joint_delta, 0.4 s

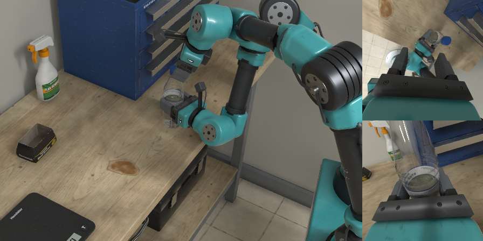R joints -10 47 129 -145 96 -21, 646 -132 91, 90 -44 2, -44 -90 0, 59. L joints -39 25 97 -29 50 -120, 589 -26 301, 38 -15 -91, 10 -97 20, 60. Camera 249 1160 1172, 20 -73 -65, -95 -32 6

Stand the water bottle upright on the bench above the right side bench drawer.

R501503498500498501492 L503484523488479508500
